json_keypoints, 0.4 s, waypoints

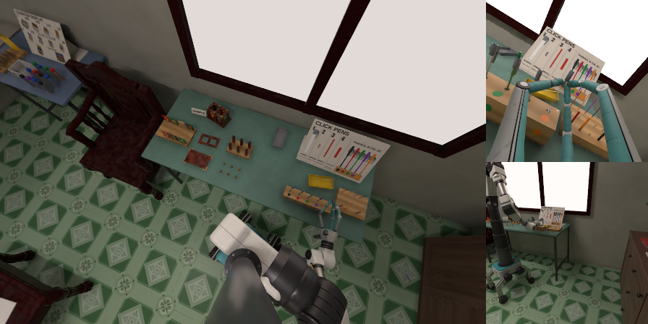R 478 -220 899, 92 39 2, 39 -92 0, 5, tips 0 -15 199, 4 3 199, -5 4 199. Base. Head 39 69. Camera 14 26 2039, 28 23 -93, 63 -78 0
{"arm": {"points": [367.6, -266.7, 896.3, 473.3, -208.7, 899.1, 482.9, -231.5, 899.1], "thumb": [0.0, -14.9, 199.5], "index": [4.3, 3.4, 199.2], "middle": [-4.8, 3.5, 198.8]}, "base": [0.0, 0.0, 0.000], "head": [0.683, 1.200]}

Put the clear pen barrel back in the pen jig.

{"arm": {"points": [368.2, -266.8, 863.5, 475.0, -211.1, 866.1, 482.7, -229.5, 866.1], "thumb": [0.0, -9.1, 198.1], "index": [-0.7, -0.6, 197.2], "middle": [0.2, 0.5, 196.8]}, "base": [-0.1, 0.1, 0.000]}
